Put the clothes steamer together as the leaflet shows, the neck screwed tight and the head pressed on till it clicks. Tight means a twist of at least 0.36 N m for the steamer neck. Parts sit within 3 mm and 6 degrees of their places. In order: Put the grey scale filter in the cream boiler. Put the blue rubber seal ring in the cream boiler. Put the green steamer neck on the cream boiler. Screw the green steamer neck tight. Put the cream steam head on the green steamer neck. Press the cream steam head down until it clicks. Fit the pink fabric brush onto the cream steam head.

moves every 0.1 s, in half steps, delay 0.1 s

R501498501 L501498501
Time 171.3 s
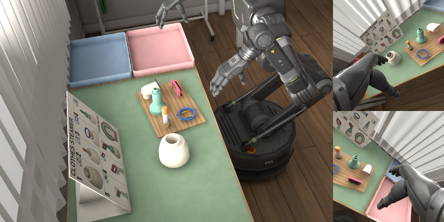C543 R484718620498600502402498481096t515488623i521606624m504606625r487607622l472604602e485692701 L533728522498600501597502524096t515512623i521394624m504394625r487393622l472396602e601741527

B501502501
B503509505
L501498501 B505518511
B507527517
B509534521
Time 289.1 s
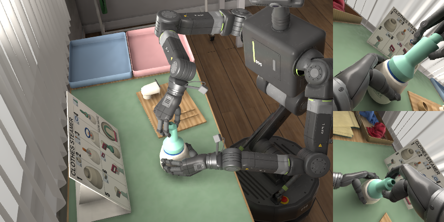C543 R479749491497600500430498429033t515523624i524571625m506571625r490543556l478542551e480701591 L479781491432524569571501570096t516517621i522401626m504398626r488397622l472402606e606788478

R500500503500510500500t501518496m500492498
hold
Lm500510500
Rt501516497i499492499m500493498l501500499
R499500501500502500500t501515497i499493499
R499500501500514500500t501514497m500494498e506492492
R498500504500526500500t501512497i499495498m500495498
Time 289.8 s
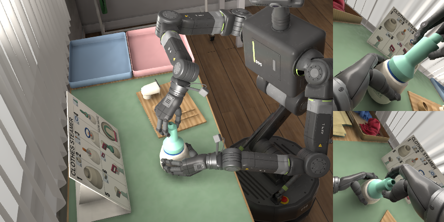C543 R479749491497600500424498435034t515523624i524571626m506571625r490543556l478542551e481700588 L479781491432524569571501570096t516517621i522402626m505398626r488397622l472402606e606788478

R500500503500540500500t501511498i499496499m500496499
R499502501500550500500t501510498
R499500501500556500500t501515497i499494499m499494498e527488453
R500500503500562500500t502518496i499493499m499493498
R500500503501566499500
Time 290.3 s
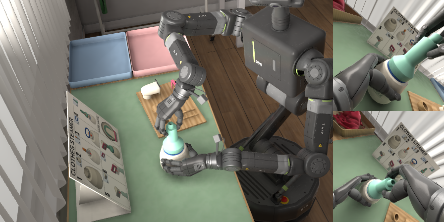C543 R479749491497600501406498465034t515522624i524571625m507571625r490543556l478542551e485698581 L479781491432524569571501570096t517517621i522401626m505398626r488397622l472402606e606788478

R500502503501568499500
R500500503500568500500t502516497
R500500503500566500500t502515497i499494499m500494498e532524447
R498500504501562499500t503514497i499495499m500495498
R498500504501556499500t503512498i499496499m500496499
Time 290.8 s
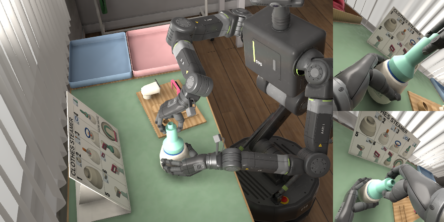C543 R478749492498600502402498522034t514522624i524570625m506570625r490543556l478542551e493699568 L479781491432524569571501570096t517517621i522401626m505398626r488397622l472402606e606788478

R500500503500546500500t503511498i499497499m500497499
R501500504500536500500
R501500504501522499500
Rt503514497
Rt503516497i499496500m500496499
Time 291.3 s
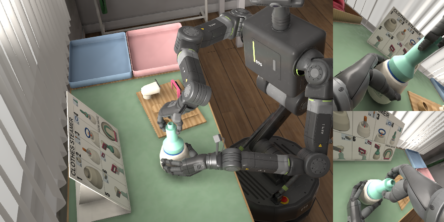C543 R477749492499600503417498555034t515521624i524570625m506570625r490543556l478542551e500703559 L479781491432524569571501570096t517517621i522402626m505398626r488397622l472402606e606788478

R498500504i499495499m500495498
Rt503516496
Rt501508498i500497499m500497499
Rt499500500i500501500m500500501
Rt500499500m500501500
Rt500499500i500503500m500502500
Rt501500500i500503500m500503500
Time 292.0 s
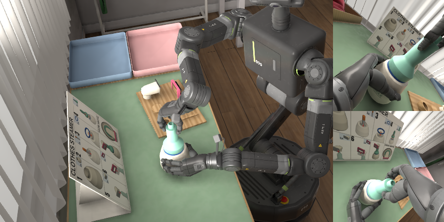C543 R477749493500600503417498556036t514519624i524571625m506570625r490543556l478542551e500703559 L479781491432524569571501570096t517517621i522402626m505398626r488397622l472402606e606788478

Rt501500500i500504500m500504500
Rt501495500i500507500m500508500r500499502l500499503
Rt501494500m500507500r500498506
Rr500499505l501498506
Rt500499500i500502500r500499503l500499503
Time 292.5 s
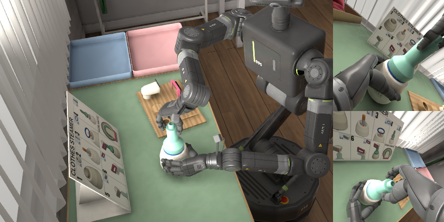C543 R477750493500600503417498556050t515514624i524578625m506578625r490542559l478541553e500703559 L479781491432524569571501570096t516517621i522402626m505398626r488397622l472402606e606788478

R501498501500494500500t500501500r500500502
R501498501500482500500r500500502l500500502
R500498503499468501500r500500502
R500498503499454501500r500500502
R500498503500440500500r500500502l500500502e463484549
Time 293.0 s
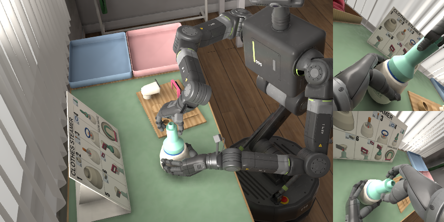C543 R477750492499600503411498546053t515513624i524580625m506580625r490541563l478540557e497703562 L479781491432524569571501570096t516517621i522402626m505398626r488397622l472402606e606788478

R500496503500428500500
R500496503500418500500
R501498504500408500500r500499501l501499501
R503500503499402499500e451506582
R501498501499398499500
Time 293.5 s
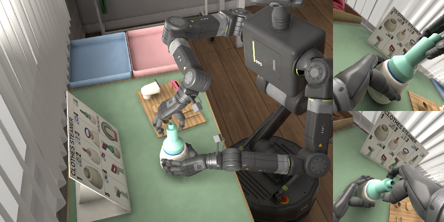C543 R478750492497600503402498482053t515513624i524580625m506580625r490541565l478539559e486700577 L479781491432524569571501570096t516517621i522402626m505398626r488397622l472402606e606788478

R500498503500394500500
R500498503500394500500e469532563
R500498503499396499500
R499496501499400499500
R499500501499404499500
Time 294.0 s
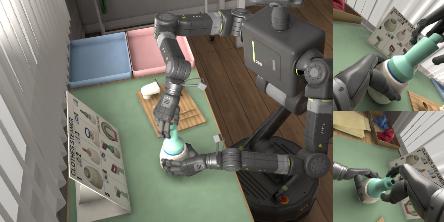C543 R480749492496600500455498411053t515513624i524580625m506580625r490540566l479539560e477706594 L479781491432525569571501570096t516517621i522402626m505398626r488397622l472402606e606788478

R500498500499406499500
R500498500499408499500
R500498500500410500500
R503500500500416500500
R503498500500426500500e527504438
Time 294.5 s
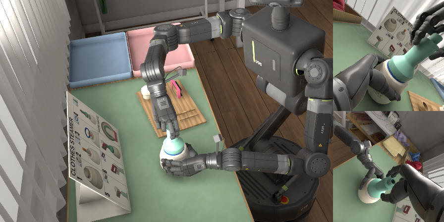C543 R480749493498600497535498406053t515513624i524580625m506580625r490540566l479539560e478717590 L479781491432525569571501570096t516517621i522402626m505398626r488397622l472402606e606788478

R501498501500436500500
R501498501499450501500
R501500501499466501500
R500498503500482500500
hold
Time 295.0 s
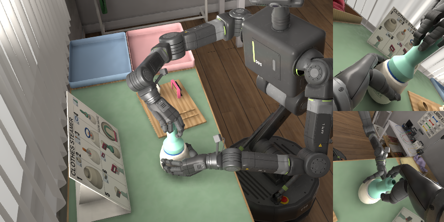C543 R481750494500600496576497435053t515513624i524580625m506580625r490540566l479539560e484718576 L479781491432524569571501570096t516517621i522402626m505398626r488397622l472402606e606788478

hold
hold
Rt500506500i500494500m500495500
Rt500511500i500490500
Rt500505500i500495500m500495500
Rt500504500m500495500
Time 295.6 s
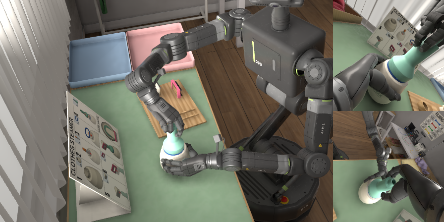C543 R481750494500600496578497437047t515516624i524577625m506577625r490540566l479539560e485717575 L479781491432524569571501570096t516517621i522402626m505398626r488397622l472402606e606788478

Rt500503500i500501500m500495500
Rt500504499i500497499m500498499l500500499
Rt501516496i499490498m500493497r500501498l500500498
R500500503t502527491i498484497m499487495r500500497l500500497
Rt502527491m499486495r500500497l501500497
Rt502522494m500487497r500500497
Rt502522493i499486497r500500497l501501497
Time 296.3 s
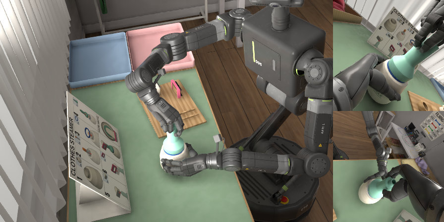C543 R481750494500600496578497437033t515525623i523573625m506573624r490540563l479539557e485717575 L479781491432524569571501570096t516517621i522402626m505398626r488397622l472402606e606788478

Rt502520494i499487497m500489497r500500497
R500498503501504501500t502519495i499489498r500500497l500500498
R500498503501512501500t502518495m499490497r500500497l500500498
R500498503500522500500t502514497i499491499m500492498l500500498
R500500503499532501500t502513497i499492498r499501498l500501498
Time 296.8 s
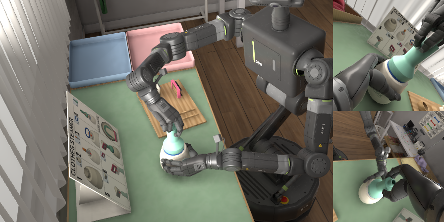C543 R481750494500600497575498433033t515525624i524572625m506573625r491540559l479539553e484717576 L479781491432524569571501570096t516517621i522402626m505398626r488397622l472402606e606788478

R500500503499540501500e476500545
R500500503500546500500t502512497i499493498m500493498l500501499
R500498503500550500500r500501499l500501499
R499498501500552500500t502513497i498492499
R499498501499554499500t502516496i498491498m499492497r500501499l500501500
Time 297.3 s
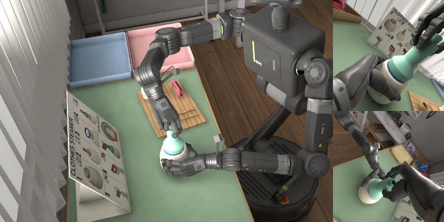C543 R481750493498600497545498411034t515524624i524572625m507573625r490541557l478541551e479718586 L479781491432524569571501570096t516517621i522402626m505398626r488397622l472402606e606788478

R497500503499552499500t502518495i498490498m499491497r500502499l500501500
R499498501500550500500e494476531
R500498503500544500500
R500498503499536501500t501519495i499489498
R500498503500528500500
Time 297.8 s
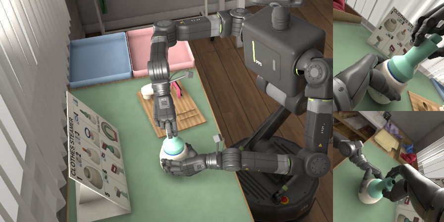C543 R481750492498600498505498400033t516524624i524572625m506572625r490543556l478542551e476713594 L479781491432524569571501570096t516517621i522402626m505398626r488397622l472402606e606788478

R500498503500520500500
hold
Rt502517496i498490498
hold
hold
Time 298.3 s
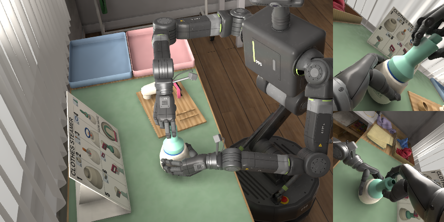C543 R481750492498600497493497400033t515524624i524572625m506572625r490543556l478542551e476712595 L479781491432524569571501570096t516517621i522402626m505398626r488397622l472402606e606788478

R499498501500508500500t501516496m500492498
R499498501500516500500i499491498
R499498501501524501500m500493498
R499500501501528501500
R499500501500530500500e503482500
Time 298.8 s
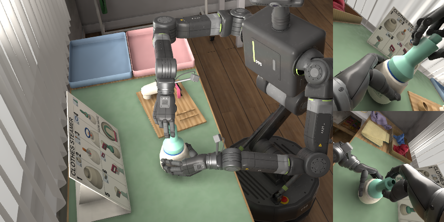C543 R480750492497600498481498402033t516524624i524572625m506572625r490543556l478542551e476710596 L479781491432524569571501570096t516517621i522401626m505398626r488397622l472402606e606788478

R500500503500530500500
R497498503500526500500
R499498501501520501500
R497498503501512501500
hold
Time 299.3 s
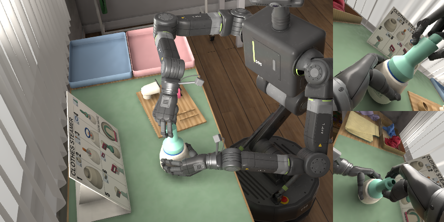C543 R480750492497600499461498408033t516524624i524572625m506572625r490543556l478542551e477707595 L479781491432524569571501570096t517517621i522401626m505398626r488397622l472402606e606788478

R499500501500502500500
hold
hold
R500500503500508500500
R500500503500516500500
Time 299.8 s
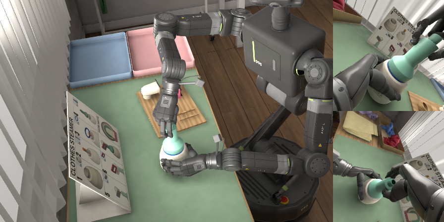C543 R480750492497600499459498409033t516524624i524572625m506572625r490543556l478542551e477706595 L479781491432524569571501570096t517517621i522401626m505398626r488397622l472402606e606788478

R500500503500522500500
R500500503501528501500
R499500501501530501500e509482483
R499500501501530501500
R499500501500526500500
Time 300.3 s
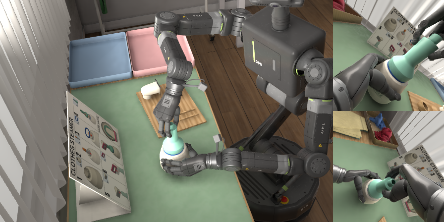C543 R480750491497600499440497420033t516524624i524572625m506572625r490543556l478542551e478704593 L479781491432524569571501570096t517517621i522401626m505398626r488397622l472402606e606788478

R499500501500522500500
hold
R497500503501506501500
hold
hold
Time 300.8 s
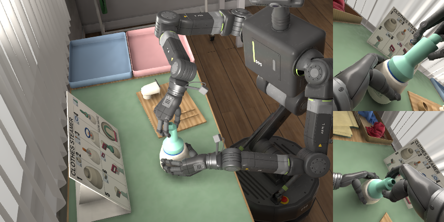C543 R480750491497600500431497428033t515524624i524571625m506572625r490543556l478542551e480702590 L479781491432524569571501570096t517517621i522401626m505398626r488397622l472402606e606788478

R500500503500508500500
R498500504500516500500
R497500503500522500500
R497500503503528500500
R500500503503532500500
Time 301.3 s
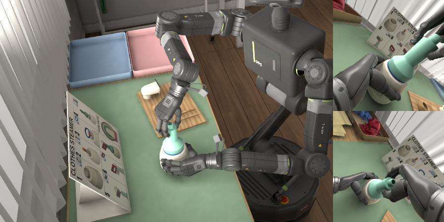C543 R479750491497600500425497434033t515524624i524571625m506572625r490543556l478542551e480701589 L479781491432524569571501570096t517517621i522401626m505398626r488397622l472402606e606788478

R500500503501530501500
R497498503500526500500e512488480
R497498503500522500500
hold
hold
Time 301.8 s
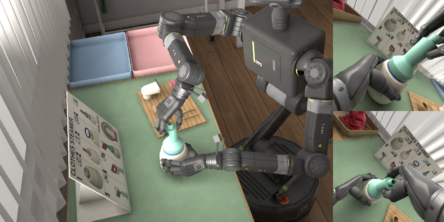C543 R479750491497600501411498455033t515524624i524571625m506572625r490543556l478542551e483699584 L479781491432524569571501570096t517517621i522401626m505398626r488397622l472402606e605788478

R498498504501502501500
hold
hold
R498500504500508500500
R498500504500516500500
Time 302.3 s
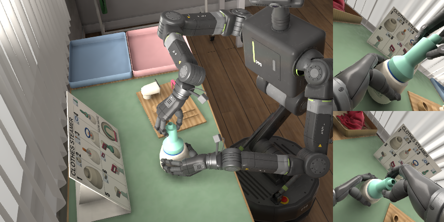C543 R479750491497600501410498456033t515524624i524571625m506572625r490543556l478542551e483699583 L479781491432524569571501570096t517517621i522401626m505398626r488397622l472402606e606788478

R498500504500524500500
R498498504501528501500
R498500504503530500500
R498500504501530499500
R498500504500526500500
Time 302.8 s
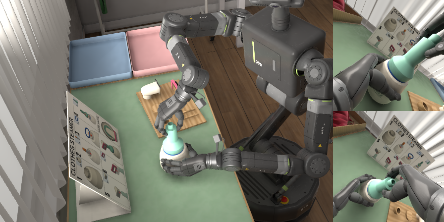C543 R479750491497600501403498474033t515524624i524571625m506572625r490543556l478542551e486699579 L479781491432524569571501570096t517517621i522401626m505398626r488397622l472402606e606788478

R498500504501522501500
R498500504501514501500
hold
Rt502518496i498491498m500494499
hold
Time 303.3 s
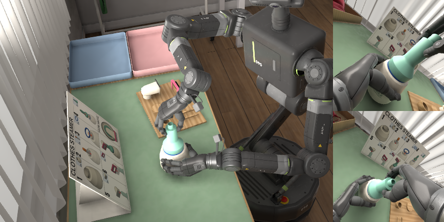C543 R478750491497600502401498489033t515523624i524571625m506572625r490543556l478542551e488699575 L479781491432524569571501570096t517517621i522401626m505398626r488397622l472402606e605788478

hold
R498500504501508499500
R498500504501516499500t502516496i499492498
R498500504500524500500
R500500506501528501500t502515497m500495499e516500476
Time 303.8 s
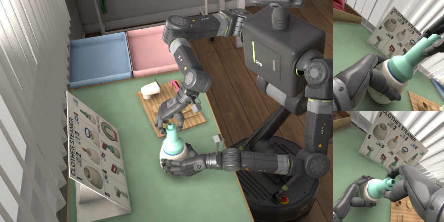C543 R478750491498600502400498496034t515523624i524571625m507571625r490543556l478542551e489699574 L479781491432524569571501570096t517517621i522401626m505398626r488397622l472402606e606788478

R498500504501530501500i499493499m500496499
R498500504501530499500
R498500504501526499500
R498500504500522500500
R500500506500514500500t504514497i499495499m499497499
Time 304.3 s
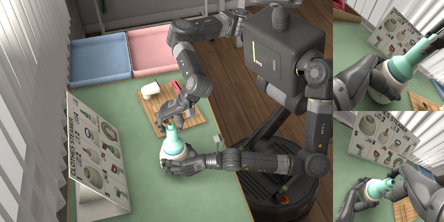C543 R478750492499600502402498518034t514522624i524570625m507571625r490543556l478542551e493699568 L479781491432524569571501570096t517517621i522401626m505398626r488397622l472402606e606788478

Rt505513498
Rt505512498i499496499m500498499
Rt505511498
Ri498496499
R498500504503506500500t505514497i498495499
R498500504503512500500t505515497m500497500
R498500504500520500500t505516496i499494498
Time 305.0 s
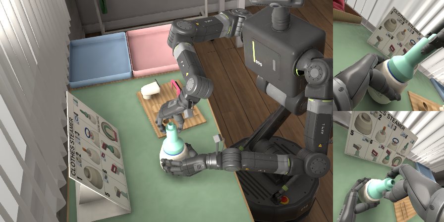C543 R478750492499600502403498525035t514522624i524571625m507572625r490543556l478542551e494700567 L479781491432524569571501570096t517517621i522401626m505398626r488397622l472402606e606788478

R498500504500526500500t506517496i499493498m499496499
R498500504501530499500t506515497m499497499
R500500503501532499500t507515497
R500500503500530500500
R500502503500526500500t509517496m500497499
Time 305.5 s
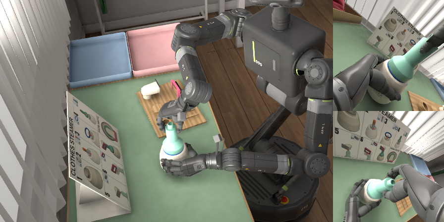C543 R477750492500600503410498544034t512522624i524571625m506571625r490543556l478542551e497702562 L479781491432524569571501570096t517517621i522401626m505398626r488397622l472402606e605788478

R498500504500518500500
R498500504
Rt510516497
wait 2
Rt505508499i499496500m500498500
Rt499500500i500500501m500500501
Rt500499500i500501500m500501500
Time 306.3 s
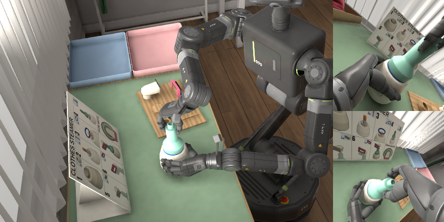C543 R477750492499600502417498555034t512522624i524571625m506571625r490543556l478542551e500703559 L479781491432524569571501570096t517517621i522401626m505398626r488397622l472402606e605788478

Rt500499500i500502500m500502500
Ri500503499m500503499
Rt501500500i500504500m500504500
Rt503495500i500507500m500507500r500498504l501498502
Rt504494499m500506500l500499503
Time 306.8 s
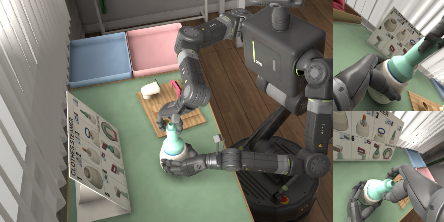C543 R477750493500600503417498556042t511518624i524574625m506575625r490543556l478542551e500703559 L479781491432524569571501570096t516517621i522401626m505398626r488397622l472402606e606788478

Rt504494500i500504500r500498507l501498506
Rt502498500i500502500m500502500l500499504
hold
Rt500502500r500500502l500500502
R501498501500494500500r500500502
R501498501500482500500r500500502
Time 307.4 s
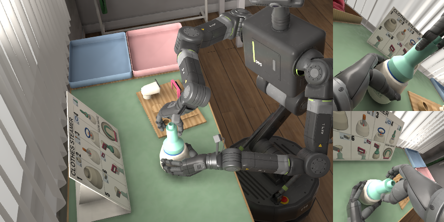C543 R477750493500600503417498556053t515512624i524580625m506580625r490541564l478540557e500703559 L479781491432524569571501570096t516517621i522401626m505398626r488397622l472402606e606788478

R500498503500464500500l500500501
R500498503500446500500
R498496504500432500500
R500496503500422500500l501500501e455486565
R500496503500414500500
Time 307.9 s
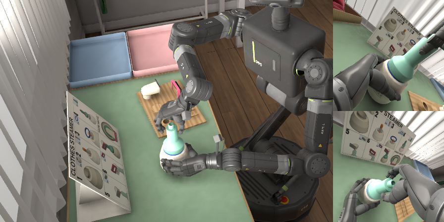C543 R477750492498600503403498523052t515513624i524580625m506580625r490541566l478540559e493701567 L479781491432524569571501570096t516517621i522401626m505398626r488397622l472402606e606788478

R501498501500408500500
R500498503499408499500e456506578
R500498503499410499500
R500498503499416499500
R501500501499424499500
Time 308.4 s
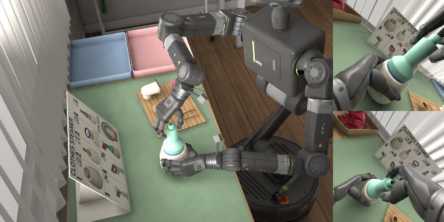C543 R479750491497600501415498447052t515513624i524580625m506580625r490541566l479540560e482701585 L479781491432524569571501570096t516517621i522401626m505398626r488397622l472402606e606788478

R501498501499438499500
R501498501500452500500e490512524
R500498503499472501500
R499498501499488501500
hold
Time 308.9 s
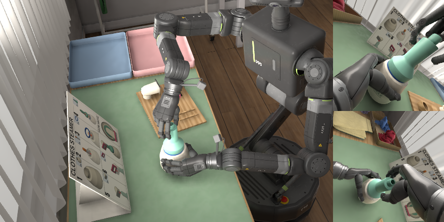C543 R480750492496600499451498413052t515513624i524580625m506580625r490541566l479540560e478705594 L479781491432524569571501570096t516517621i522401626m505398626r488397622l472402606e606788478

hold
hold
Rt500503500i500498500m500497500
Rt500508500i500492500m500492500
Rt500504500i499499500m500499500
Rt501516497i499493499m500493498r500500499l500500498
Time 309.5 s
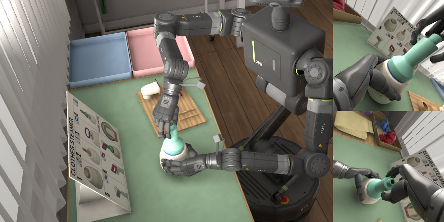C543 R479750492496600499452497413043t515518624i524575625m506575625r490541566l479540560e478706594 L479781491432524569571501570096t516517621i522401626m505398626r488397622l472402606e606788478

Rt500502500i500497500m500496500r500500501l500499500
Rt499497501
Ri500502501m500497501r500500501
Rt501515497i499494499m500495498r500500498l500500499
Rt503533490i498485496m500488495r500500497l500500498
Rt504541484i498480494m499483493r500500497l501500497
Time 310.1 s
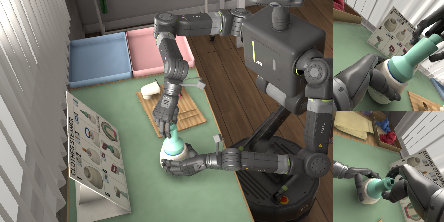C543 R479750492496600499452497413036t515521624i523573625m506570625r490540566l479539559e478706594 L479781491432524569571501570096t516517621i522401626m505398626r488397622l472402606e606788478

R501496501t503531489i499484496m500487495r500500497l501501497
Rt502524493i499488498m500491497r500500497
Rt502522494i499489498m500492498r500500497l501500498
Rr500500497l500500498
Rt502521494m500492497l500500498
